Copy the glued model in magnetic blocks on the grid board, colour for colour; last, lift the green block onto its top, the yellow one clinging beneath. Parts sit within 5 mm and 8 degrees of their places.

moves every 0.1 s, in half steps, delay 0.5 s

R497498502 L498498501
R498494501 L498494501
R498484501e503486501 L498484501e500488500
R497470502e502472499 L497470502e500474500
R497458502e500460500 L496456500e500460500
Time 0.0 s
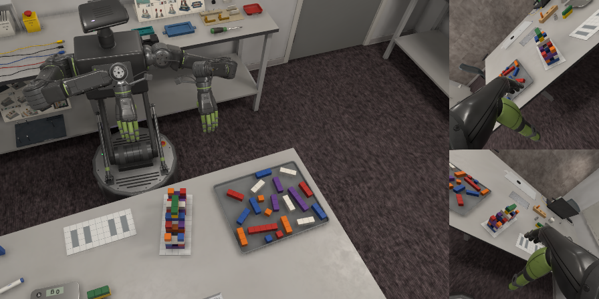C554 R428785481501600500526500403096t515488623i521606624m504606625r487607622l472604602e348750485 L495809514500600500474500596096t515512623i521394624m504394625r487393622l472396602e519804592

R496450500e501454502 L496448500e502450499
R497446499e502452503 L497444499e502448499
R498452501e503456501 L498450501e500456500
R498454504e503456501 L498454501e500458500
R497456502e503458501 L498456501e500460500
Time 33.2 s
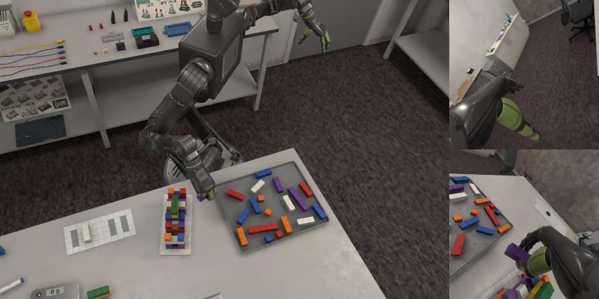C554 R501812426502600499561498421019t515530624i524564625m507564625r490543556l478542551e443811486 L618773605500600500409500541096t515512623i521394624m504394625r487393622l472396602e573769673

R369520470501558502500
R372534471501558502500
R373548470501560502500
R376556471501560502500
R376558471501560502500
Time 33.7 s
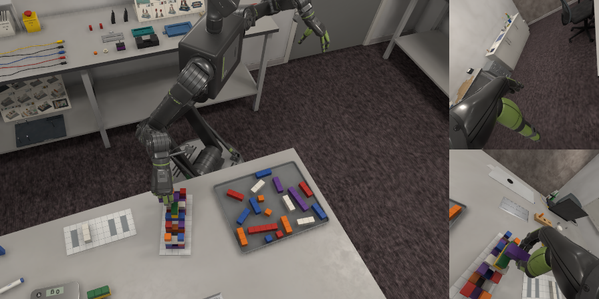C554 R462809417501600499505499400019t515530624i524564625m507564625r490543556l478542551e438810494 L617773605500600500409500541096t515512623i521394624m504394625r487393622l472396602e573769673

R379558471500558500500
R379558471498558501500
R377558472499558503500
R378558474502558503500
R378558474501552502500
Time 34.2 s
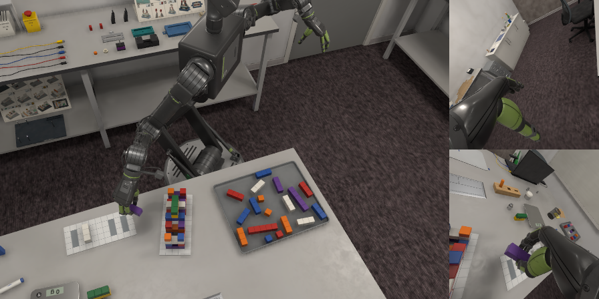C554 R429819410501600499453500412019t515530624i524564625m507564625r490543556l478542551e438811497 L617773605501600500409500542096t515512623i521394624m504394625r487393622l472396602e573769673

R381556475499542503500
R392556477499528503500
R406552481499518503500
R432548488 L503500501
R462544495499504503500
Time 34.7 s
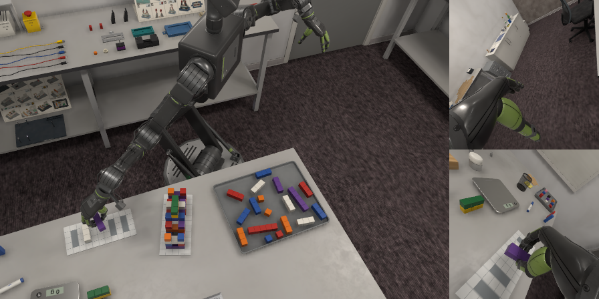C554 R396834402502600499415501447019t515530624i524564625m507564625r490543556l478542551e439808487 L617773605501600500409500542096t515512623i521394624m504394625r487393622l472396602e573769673

R486532499
R497514502
R501502502501500502500
hold
hold
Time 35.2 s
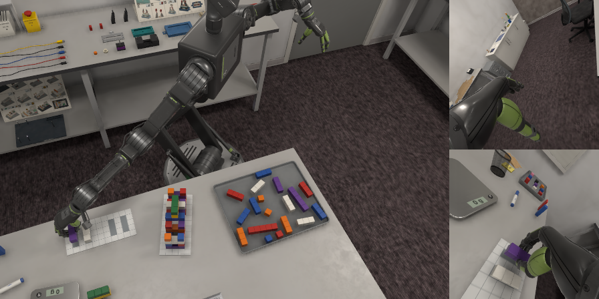C554 R372848397502600499407501464019t516530624i524564625m507564625r490543556l478542551e435796472 L617773604501600500409500542096t515512623i521394624m504394625r487393622l472396602e573769673

hold
hold
R503498501t502529489i498484494
R506498501
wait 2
R503512501501502502500
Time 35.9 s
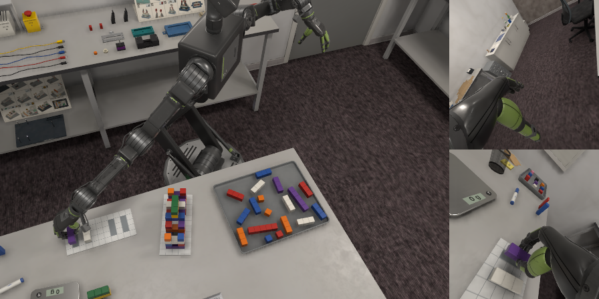C554 R370851397501600499406500465019t516530624i524564625m507564625r490543556l478542551e435795470 L617773604501600500409500541096t515512623i521394624m504394625r487393622l472396602e573769673

R500526500
R500528500
R503522501
R503514501t504530489
R502506499
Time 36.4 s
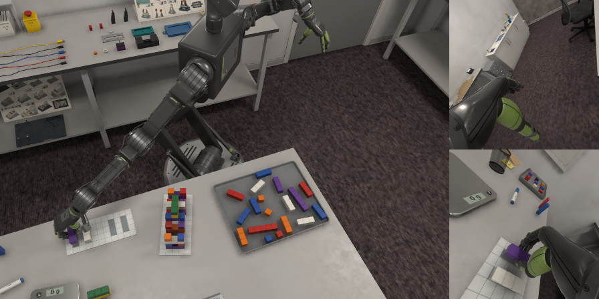C554 R371851397501600499406500465019t515529624i524563625m507564625r490543556l478542551e435795470 L617773604501600500409500541096t515512623i521394624m504394625r487393622l472396602e573769673

hold
hold
hold
Rt505531488i497486495m499485494
hold
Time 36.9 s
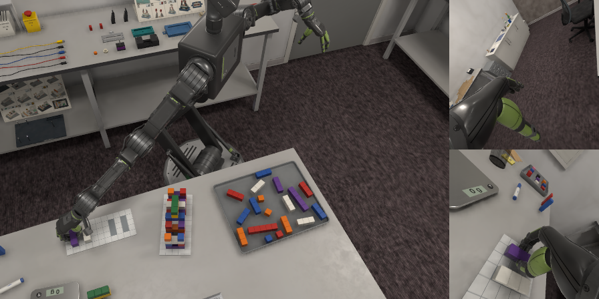C554 R371858397500600500406500466019t515529624i524563625m507564625r490543556l478542551e436794468 L617773604501600500409500541096t515512623i521394624m504394625r487393622l472396602e573769673

hold
R502496499
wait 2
Rt502516495i499493498m499492497
Rt500501500i500499500m500499500
Rt500498500i500502500m500502500
Rt500496500i500504500m500504500
R503498501500502500500t501494500i500508500m500507500r500499502l500499501
R501498502i500505500r501497503l501497503
Rt501498500r500498506l501498505
Rm499500499r500499504l501499503
R503490501r500500503l500500502
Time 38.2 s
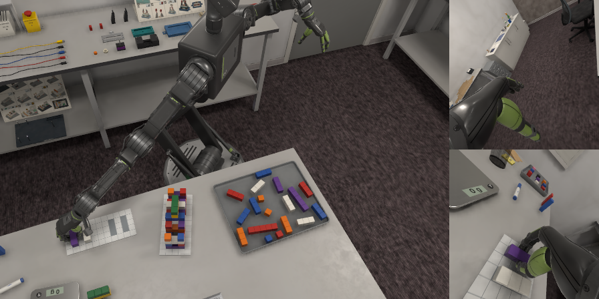C554 R371858396500600500406500466024t514526625i524565625m507565626r490543556l478542551e436794468 L617773604501600500409500542096t515512623i521394624m504394625r487393622l472396602e573769673

R503478501t500501500r500500502l500500502
R503468501r500500502
R503458501r500500502l501500502
R503464501r500500502
R501482502r500500502l500500502
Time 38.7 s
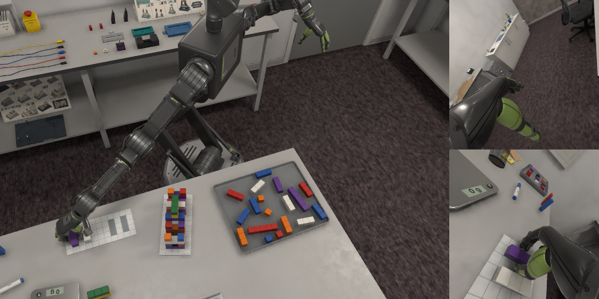C554 R371858396500600500406500466034t515522625i524570625m506571625r490540561l479539555e436793467 L617773604501600500409500541096t515512623i521394624m504394625r487393622l472396602e573769673

hold
R503498501r500500501l500500501
hold
hold
hold
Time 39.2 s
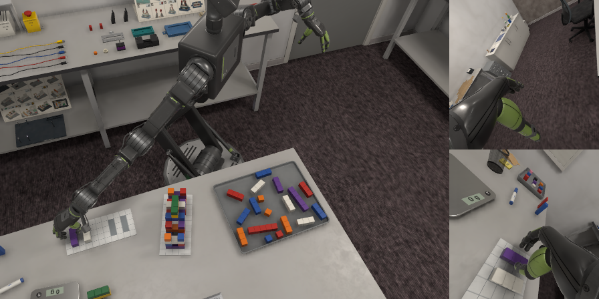C554 R371850397500600499406500466033t515523625i524570625m506570625r490540565l479539558e435795470 L617773604501600500409500541096t515512623i521394624m504394625r487393622l472396602e573769673

R520486502t500494500i500506500m500506500
R541472505500498500500t500482500i500518500m500518500
R572460510500496500500t500476500i500524500m500524500
R597454516500492500500
R614448517500486500500
R622446519500482500500e523540542
R626444518502478499500
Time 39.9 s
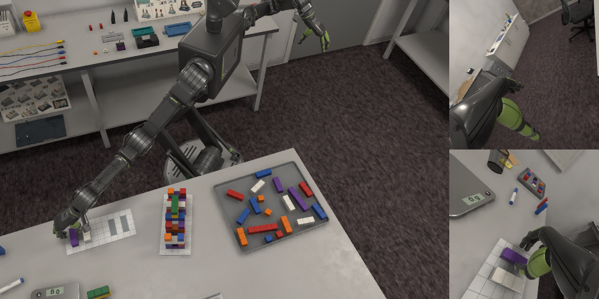C554 R372849397500600500406500466036t515521625i524572625m506572625r490540566l479539560e435796471 L617773604501600500409500542096t515512623i521394624m504394625r487393622l472396602e573769673

R626444518502472499500
R625444517501470497500
R626444518502470496500
R626444518503470498500e512506500
R625444517502468499500e509502492
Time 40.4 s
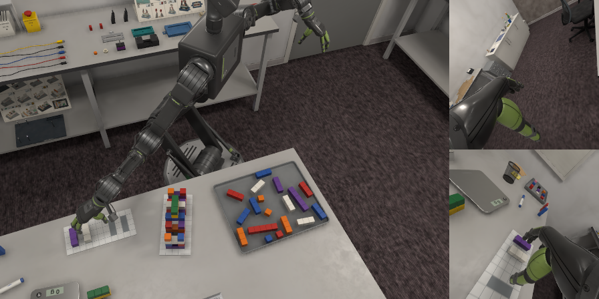C554 R397837401499600499409498458083t515498625i524596625m506596625r490540566l479539560e442809483 L617773604501600500409500541096t515512623i521394624m504394625r487393622l472396602e573769673

R626446518502468499500e514502484
R626452518502470499500e519500474
R631466518502470499500e524502474
R634480519501470497500e529504475
R635490518501468497500e496486470
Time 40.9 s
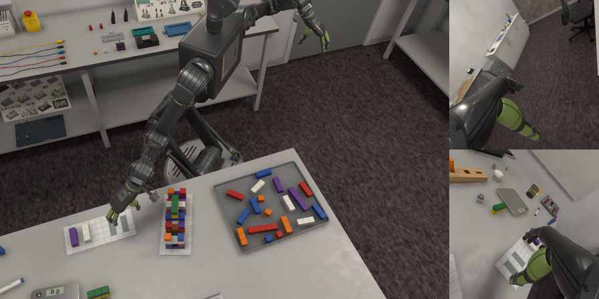C554 R430822406499600499423499436084t515497625i524596625m506596625r490540566l479539560e447814487 L617773605501600500409500541096t515512623i521394624m504394625r487393622l472396602e573769673

R635496518502468499500e448450454
R631508522502470499500e456444445
R630516521502470499500e500468446
R632524520502470499500e536490452
R634528519501470497500e552500459
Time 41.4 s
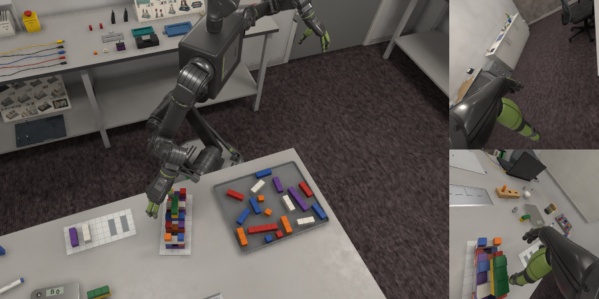C554 R464812411499600499444499417084t515497625i524596625m506596625r490540566l479539560e452815482 L618773605501600500409500541096t515512623i521394624m504394625r487393622l472396602e573769673

R634532519501468497500e560504463
R632534520501468497500e566506466
R631534518501470497500
R629534519501470497500
R631534518501468497500
